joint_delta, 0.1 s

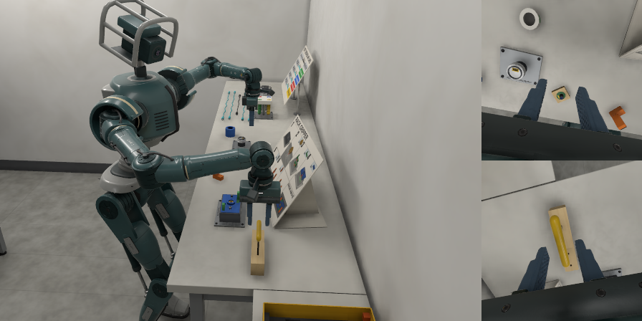R joints 84 44 -72 66 -100 100 -84, 569 -347 170, 0 0 -100, -97 -24 0, 38. L joints 114 86 -108 121 -85 95 50, 344 379 178, 0 0 -100, 25 -97 0, 42. Torso joints 423. Base. Camera 793 -1294 851, -25 86 -45, 96 29 2

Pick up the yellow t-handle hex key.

R491500499500498489501500 B500500500
